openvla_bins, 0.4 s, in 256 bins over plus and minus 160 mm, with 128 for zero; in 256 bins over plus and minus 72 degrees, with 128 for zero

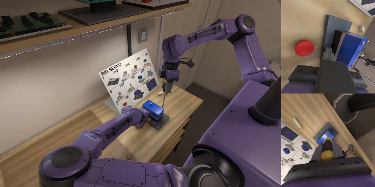R 126 -26 639, 0 73 68, 25 66 -71, 30. L 44 152 768, 42 25 87, 52 -85 -1, 0. Base. Camera 1523, 1 -73 -68

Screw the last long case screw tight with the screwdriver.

128 128 128 128 64 69 55 128 128 128 128 128 128 0 128 128 128
